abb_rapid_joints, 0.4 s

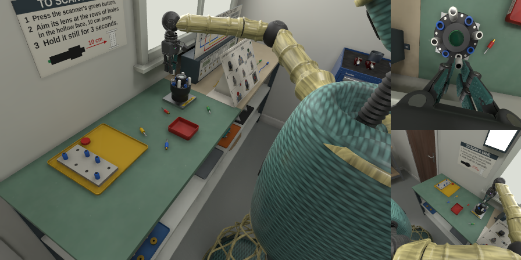R joints 104 57 78 89 97 90 -144, 805 -430 181, -1 -1 -100, 10 99 -1, 15. Torso joints 619. Camera 215 503 743, 30 -69 -66, -87 -48 10
MoveAbsJ [103.7,57.3,77.7,88.5,97.3,90.1,-143.7], vmax, fine, tool0;
g_MoveTo 15.4;
Set_torso [618.9];

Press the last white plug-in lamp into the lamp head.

MoveAbsJ [102.9,57.5,77.1,89.0,96.8,88.6,-143.4], vmax, fine, tool0;
g_MoveTo 0.0;
